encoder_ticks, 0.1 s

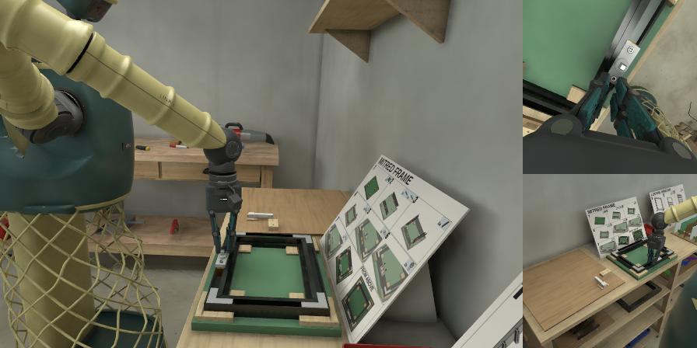R joints 136 52 25 119 -76 -57 -61, 628 -352 931, 1 0 -100, -95 -31 -1, 14. Torso joints 654. Camera 814 -1078 1294, -13 96 -25, 99 14 3
3598,2642,2336,3400,1179,1403,1353,14,654

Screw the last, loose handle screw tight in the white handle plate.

3595,2669,2350,3410,1159,1381,1071,14,654
